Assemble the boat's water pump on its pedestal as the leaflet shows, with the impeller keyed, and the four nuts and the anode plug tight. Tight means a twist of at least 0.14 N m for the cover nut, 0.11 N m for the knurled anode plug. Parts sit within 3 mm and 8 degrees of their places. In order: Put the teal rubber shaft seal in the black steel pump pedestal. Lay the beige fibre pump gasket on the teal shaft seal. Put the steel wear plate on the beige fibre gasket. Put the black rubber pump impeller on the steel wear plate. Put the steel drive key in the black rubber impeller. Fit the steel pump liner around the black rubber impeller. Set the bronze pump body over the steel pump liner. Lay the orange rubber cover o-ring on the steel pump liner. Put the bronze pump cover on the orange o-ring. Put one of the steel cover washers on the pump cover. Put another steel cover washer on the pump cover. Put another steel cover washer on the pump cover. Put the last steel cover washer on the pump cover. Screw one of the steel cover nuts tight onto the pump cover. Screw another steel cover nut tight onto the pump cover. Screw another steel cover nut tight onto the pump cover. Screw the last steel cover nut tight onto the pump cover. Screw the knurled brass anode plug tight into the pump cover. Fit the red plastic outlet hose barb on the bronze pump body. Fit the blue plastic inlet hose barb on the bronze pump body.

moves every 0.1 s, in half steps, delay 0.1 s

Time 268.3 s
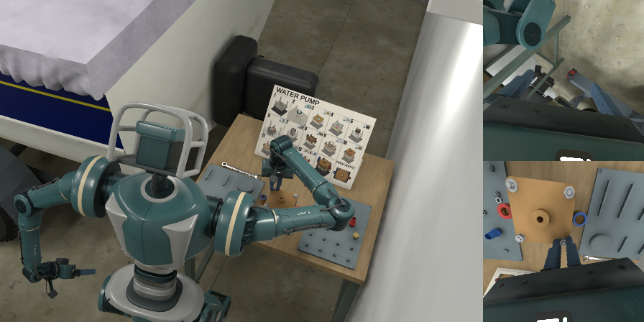C547 R550843541499600500401499511012e589795477 L371936507561564547421546541110e346829505

R500500500499610502500e500500500
R499500502500614500500
R499500502500614500500
R499500502500614500500
R499500502500614500500
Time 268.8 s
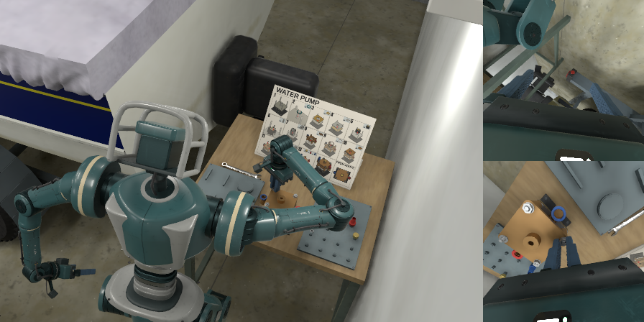C547 R550843541499600500455500590012e589796477 L371936507561564547421546541110e346829505

R499500502500616500500
R499500502501614498500e501500498
R499500502501614498500
R499500502501614498500
R499500502501614498500
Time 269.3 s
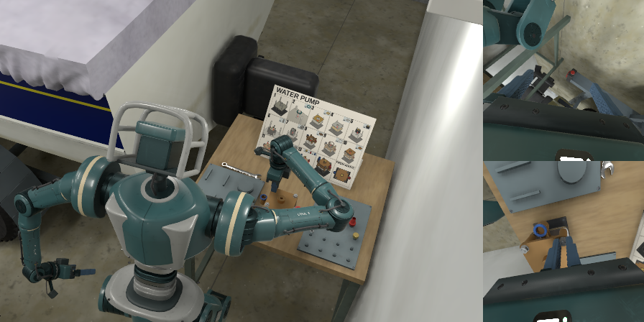C547 R550843541500600500556500583012e589797477 L371936507561564547421546541110e346829505

R499500502501614498500
R499500502501614498500
R499502502501614498500
R499502502501614498500
R499502502501616498500e500500500
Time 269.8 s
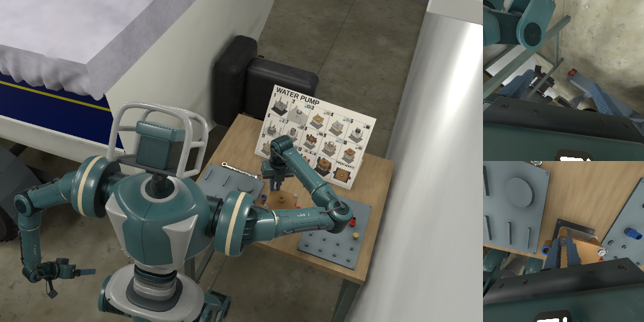C547 R550843541501600500600499493012e589799477 L371936507561564547421546541110e346829505

R499502502501614498500
R499502502500614500500
R499502502500610500500
R499502502500592500500
R499502502500570500500
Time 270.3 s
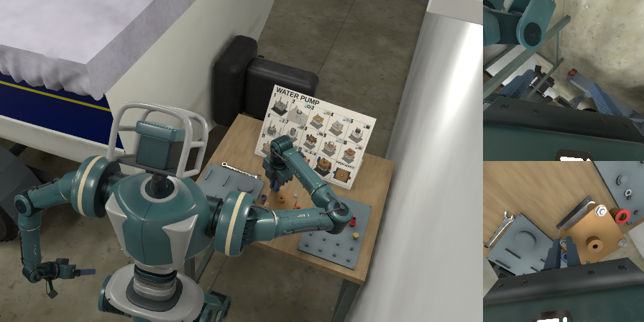C547 R550843541500600499546499411012e588800477 L371936507561564547421546541110e346829505

R500502500500558500500
R500502500500556500500
R500502500500558500500
R500502500500558500500
R499502502500556500500
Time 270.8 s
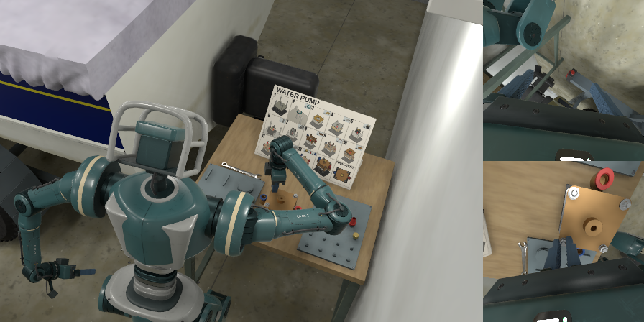C547 R550843541500600499492499400012e588801477 L371936507561564547421546541110e346829505

R499502502500552500500
R499502502500534500500
hold
hold
hold
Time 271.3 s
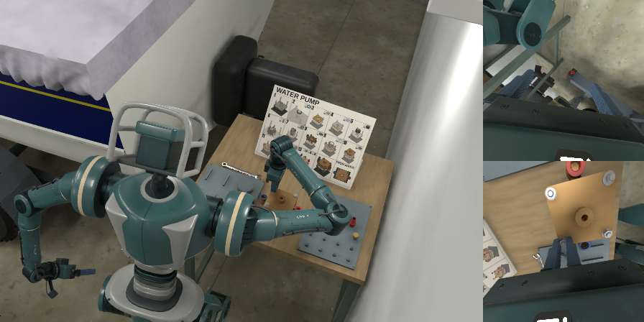C547 R550843541500600499463499407012e588801477 L371936507561564547421546541110e346829505

hold
R499502502500500500515
R499502502500500500511
hold
hold
hold
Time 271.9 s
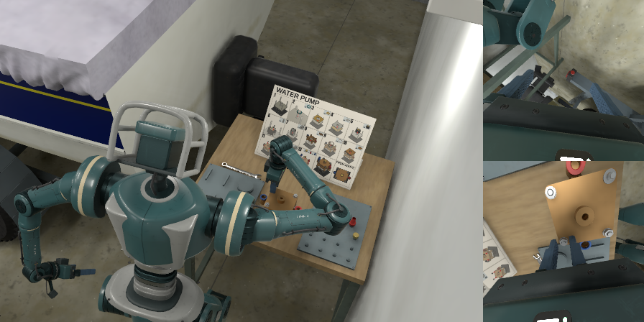C547 R550843541500600499463499407023e588802477 L371936507561564547421546541110e346829505

hold
R501500498500462500500
R501500498500422500500e503488500
R500498500500406500500
R500498500500406500500
R500500500500406500500
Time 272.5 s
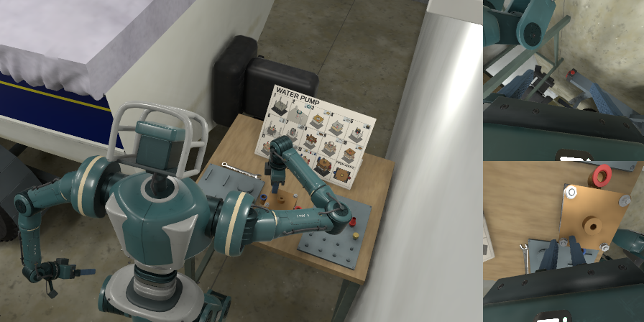C547 R550843541500600499515499401023e588800477 L371936507561564547421546541110e346829505

R502500501500412500477
R502500501500444500500
R500500500500478500500
hold
R499500502500502500500
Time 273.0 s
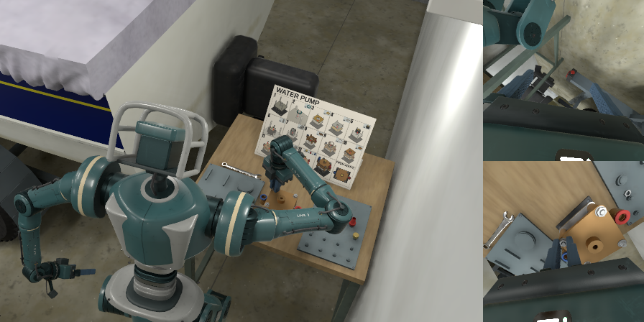C547 R550843541501600499562499422012e588799477 L371936507561564547421546541110e346829505

R499500502500514500500
R499498502501528498500
R499498502501544498500
R499498502502554501500
R499498502502558501500
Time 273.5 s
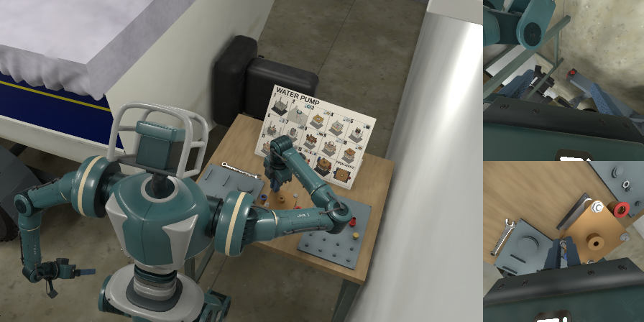C547 R550843541501600499543498410012e588800477 L371936507561564547421546541110e346829505

R499496502500560500500
R499498502500560500500
R499498502500560500500
R499498502501560498500
R499498502501556498500
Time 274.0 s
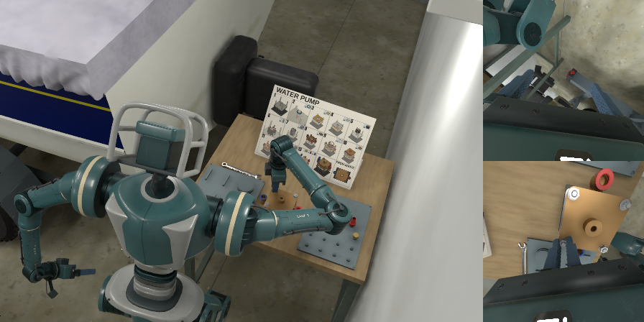C547 R550843541500600498493498400012e588801477 L371936507561564547421546541110e346829505

R499498502502538501500
hold
hold
hold
hold
R499498502500502500514
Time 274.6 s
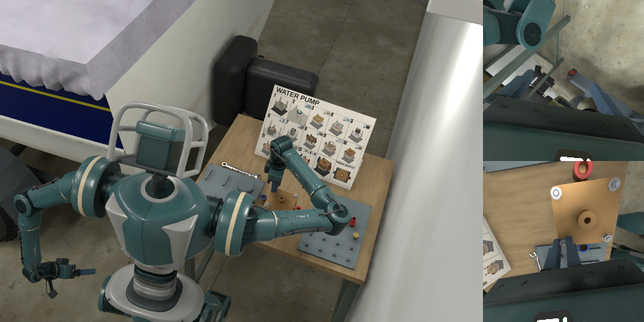C547 R550843540500600499472499404012e588801477 L371936507561564547421546541110e346829505

R499498502500502500511
hold
hold
hold
hold
hold
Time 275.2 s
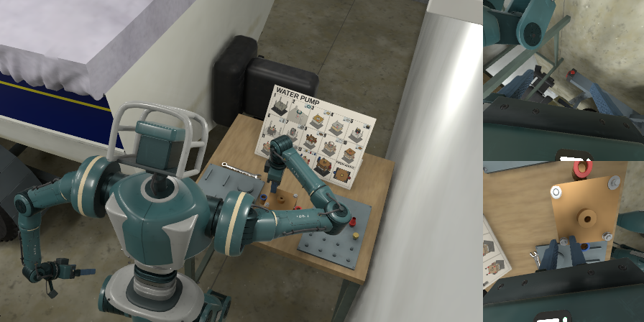C547 R550843541500600499471499404023e588801478 L371936507561564547421546541110e346829505

R509472492502490501500
R521448484502474501500
R548458467504442501500
R572486450507410504500
R582500438508398506500
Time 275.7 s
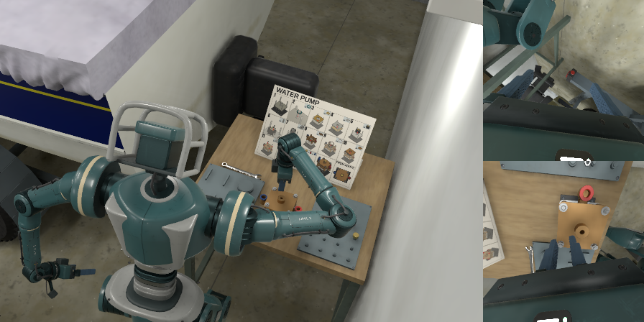C547 R560836534498600502511502401023e592796466 L371937507561564547421546541110e346829505

R582504435507398504500
R578514437507400504500
R574528442507400504500
R563554451507414504500
R549578460506432502500
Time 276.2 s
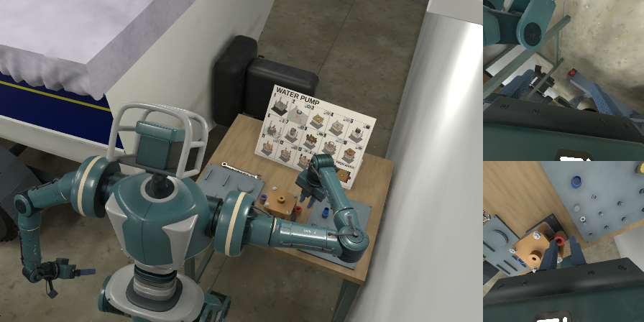C547 R580842519491600504583510445023e592786442 L371936507561564547421546541110e346829505

R534590468504450501500
R524590473503464500500
R516572484500478500500
R508548494500490500500
R501526498
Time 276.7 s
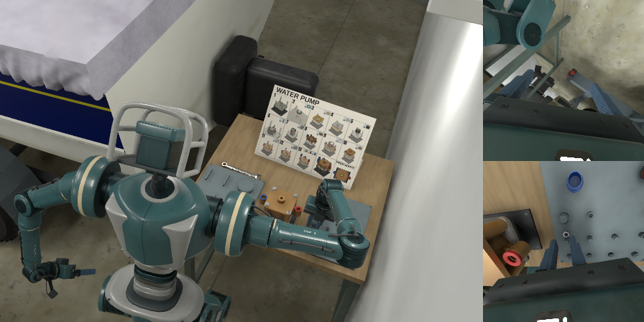C547 R586862513489599503595511473023e592786440 L371936507561564547421546541110e346829505

hold
hold
hold
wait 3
R503512503
R506524505
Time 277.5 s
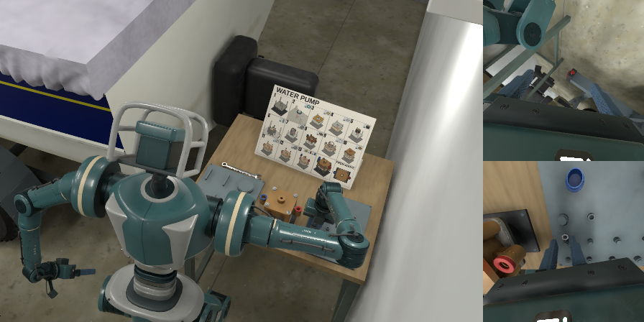C547 R586864513489599503595511472023e592787440 L371936507561564547421546541110e346829505

R505526504
R503518503
R502510501
hold
hold
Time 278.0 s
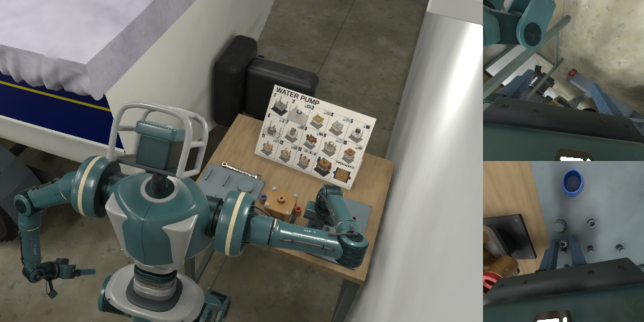C547 R587868514489599503595511472023e592789442 L371936507561564547421546541110e346829505

R500500500500500500484
hold
hold
hold
R499498502
R498486499
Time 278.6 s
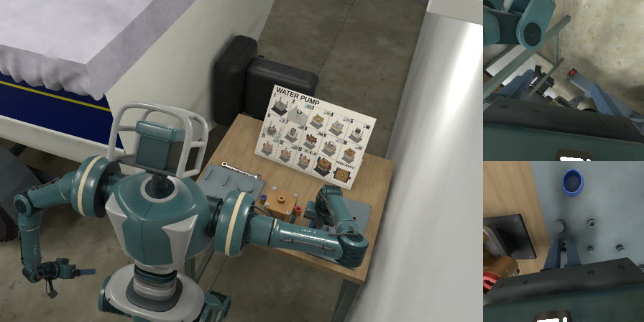C547 R587868514489599503595511472012e592789442 L371936507561564547421546541110e346829505

R498476499
R500476500
R500484500
R500492500
hold
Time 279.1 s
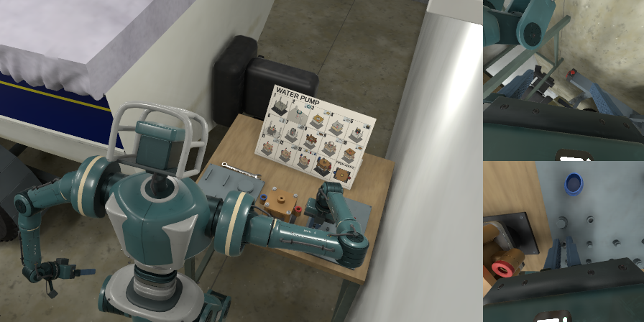C547 R586864514489599503595511473012e592787440 L371936507561564547421546541110e346829505

hold
R500500500
R498496499500496500500
R495478496500478500500
R491458495500456500500
R483452496500428500500
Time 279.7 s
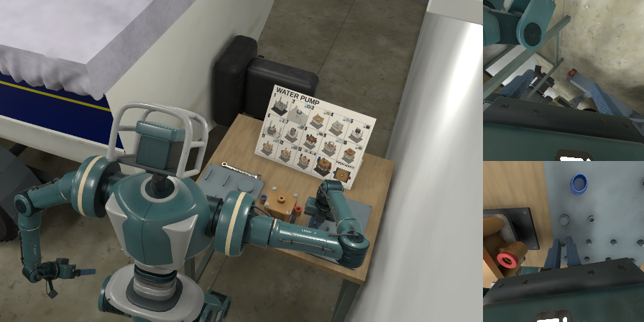C547 R585859513489599502599511488012e592786440 L371936507561564547421546541110e346829505

R477454499500408500500
R476456498499400502500
R476456498500398500500
R476456498500398500500
R477456499500398500500
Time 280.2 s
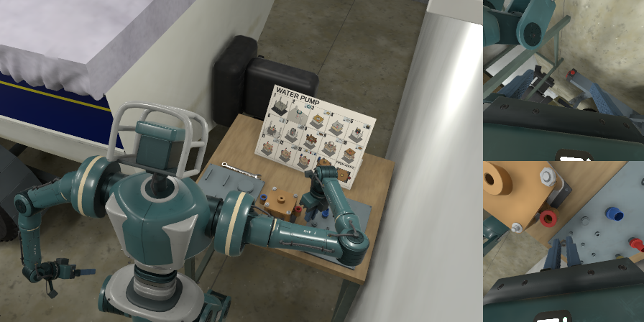C547 R579847513492599493570511570012e593787443 L371936507561564547421546541110e346829505

R478460498499398502500e505500519
R477468497497396500500
R479476501500398500500
R479484503500398500500
R479486503500398500500
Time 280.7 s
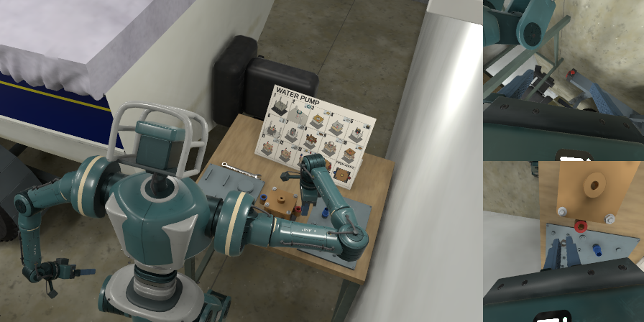C547 R573839513502599489484511598012e593788447 L371936507561564547421546541110e346829505

R477486502500398500500
R479488503500398500500
R478492505499398502500
R478496505499398502500
R476500504500398500500
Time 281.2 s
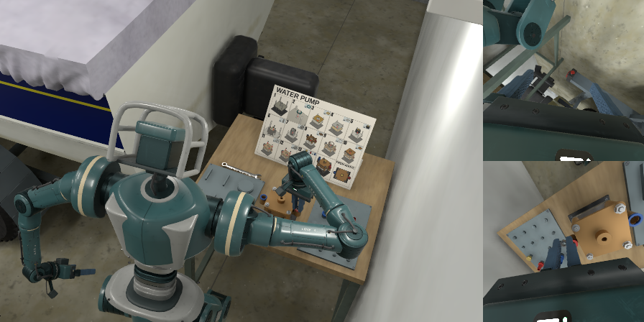C547 R567836514510599494411511545012e593789449 L371936507561564547421546541110e346829505

R476500504500400500500
R478500505500406500500
R482504503500428500500
R489508501500454500500
R494510501500478500500
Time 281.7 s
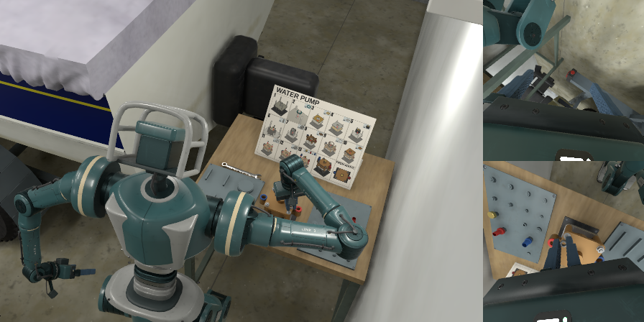C547 R562837514511599503404512475012e593789448 L371936507561564547421546541110e346829505

R498510499
R498508499
R498506499
R500506500
hold
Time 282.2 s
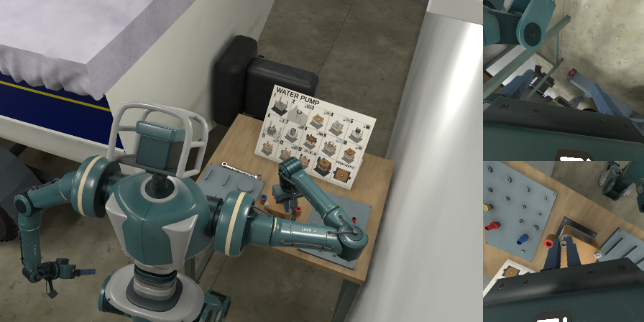C547 R561839514511599503405512472012e593789448 L371936507561564547421546541110e346829505

R500502500
R500502500
hold
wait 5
R498500499
R498508499
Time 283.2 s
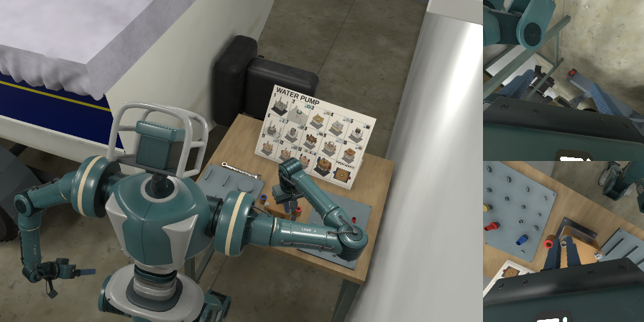C547 R561840514511599503405511472012e593789448 L371936507561564547421546541110e346829505

R498514499
hold
R500504500500508500500
R500502500500548500500
R500502500500592500500e501506524
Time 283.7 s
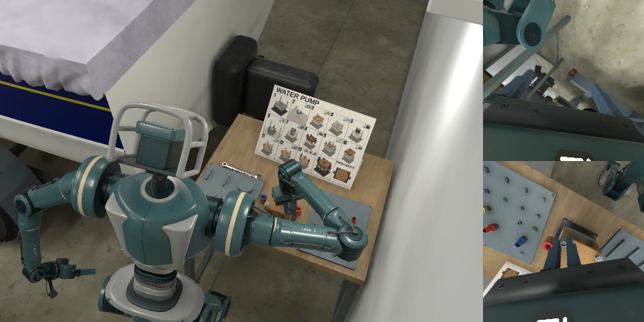C547 R561841514511599502403511478012e593790448 L371936507561564547421546541110e346829505

R497502500500616500500
R499502502500622500500
R499502502500622500500
R499504502501620498500
R499504502501620498500
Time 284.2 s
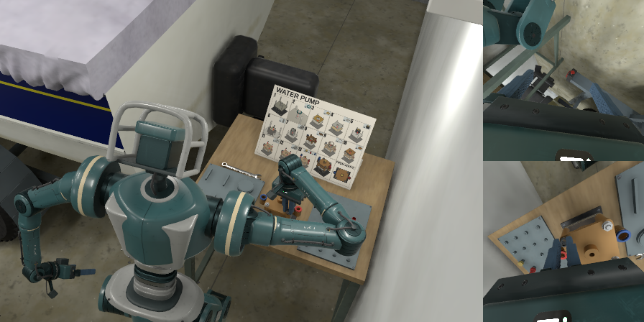C547 R560841514507599491433511573012e593792454 L371937507561564547421546541110e346829505

R499504502500622500500
R500504503500620500500
R502504501500620500500
R502504501500622500500
R502504501497622500500
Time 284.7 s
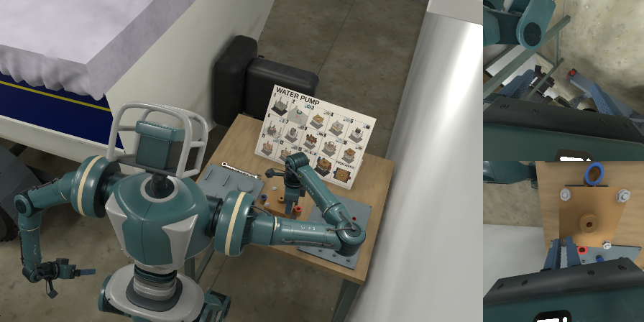C547 R560841515496599490536511593012e593792452 L371937507561564547421546541110e346829505

R503504500499620502500
R503504500500620500500
R503504500499620502500
R503504500499622502500
R501504498499622502500
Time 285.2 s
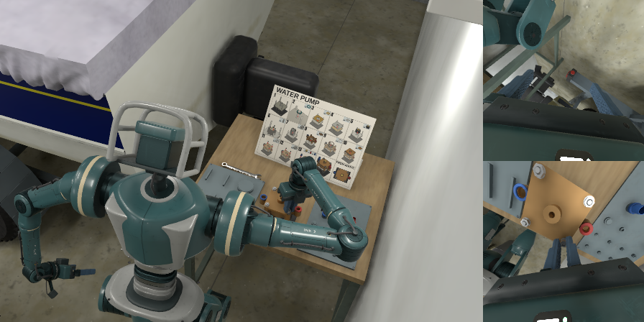C547 R561841516489599500599511509012e593788444 L371937507561564547421546541110e346829505

R503504497499620502500
R501504498499620502500
R501504498499620502500
R501504498499622502500
R500504497500622500500
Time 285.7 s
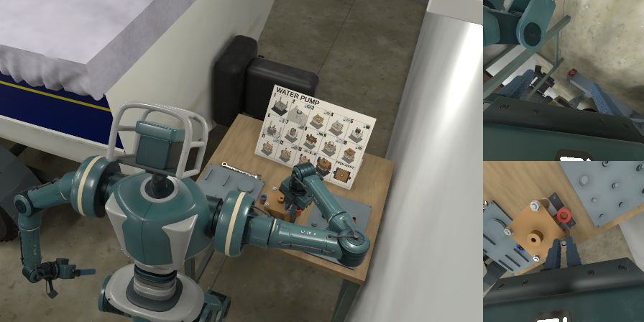C547 R562842515495599510553511416012e592784439 L371936507561564547421546541110e346829505

R500504497500620500500
R498504499502620501500
R498504499502620501500
R498504499502612501500
R497504500502572501500
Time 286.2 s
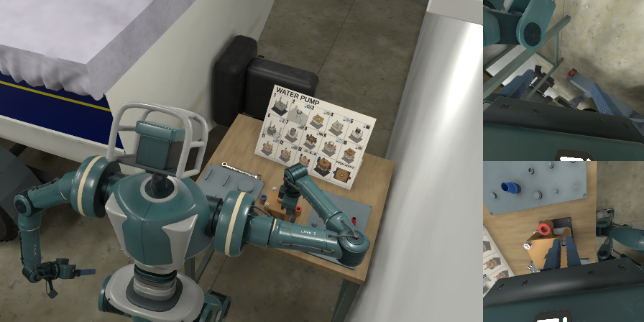C547 R562842514507599509449511415012e593787443 L371936507561564547421546541110e346829505

R499504502
hold
R499504502500500500500
hold
hold
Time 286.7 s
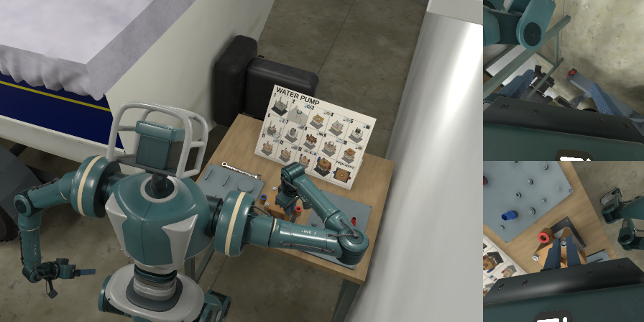C547 R562842514508599507431511428012e593788444 L371936507561564547421546541110e346829505

R499504502502498501514
R500504503502498501511
hold
hold
hold
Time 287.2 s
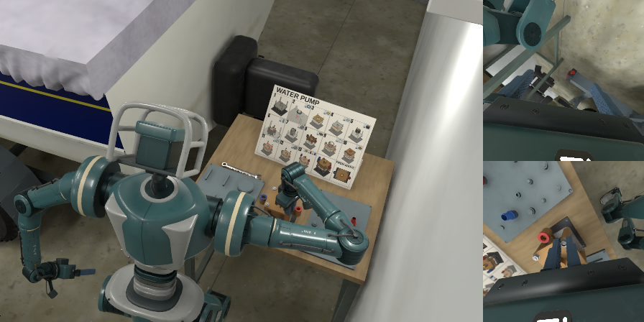C547 R562842514508599508431511428012e593788443 L371936507561564547421546541110e346829505

R499502502
R498500499500492500500
R498498499497454500500
R500500500496412502500
R499500502495392503500
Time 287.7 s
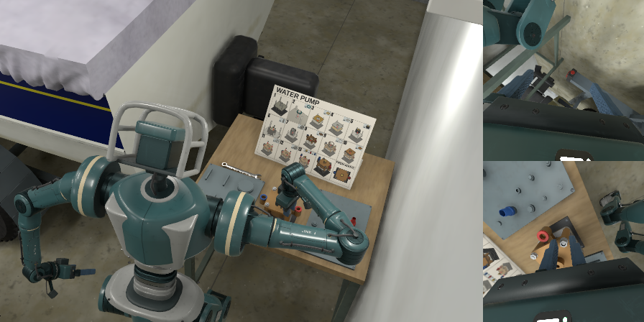C547 R561842514505600508449510414023e592787442 L371936507561564547421546541110e346829505

R497500500494388501500
R499500502493388499500
R500500500494388498500
R502500501494388498500
R501500498495388496500
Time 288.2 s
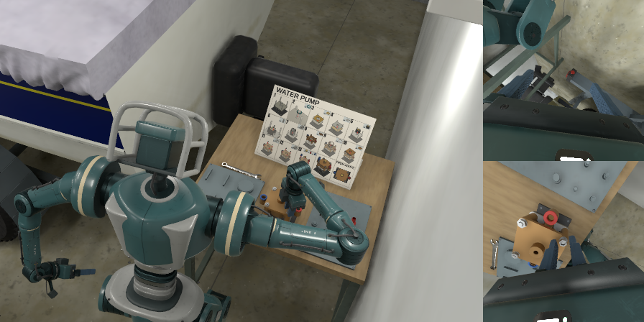C547 R562842514499600504547504412023e593788444 L371936507561564547421546541110e346829505

R500500500495388496500
R502500501497388495500
R500500503498386496500
R499500502500386497500
R499500502500388500500
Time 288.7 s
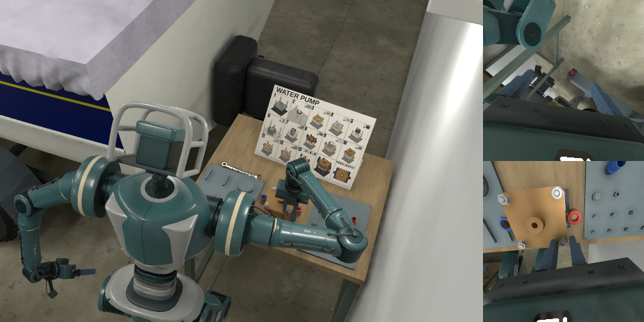C547 R562842515501600500600499496023e593791447 L371936507561564547421546541110e346829505

R500500500500388500500
R500500500500388500500
R498500499500388500500
R499500502500388500500
R499500502500388500500
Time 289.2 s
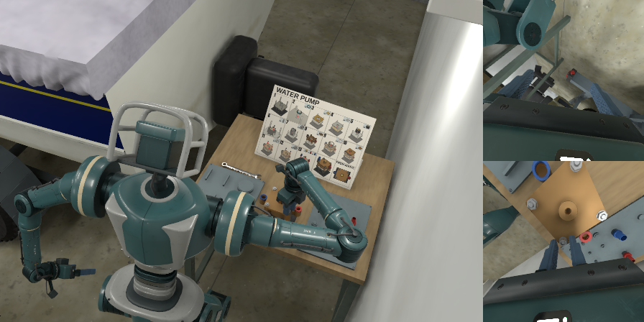C547 R561842515501600501555499583023e593791447 L371936507561564547421546541110e346829505

R500500500499388502500e502490501
R501500498499386502500
R501498498500388500500
R498500499500388500500
R500500500500386500500
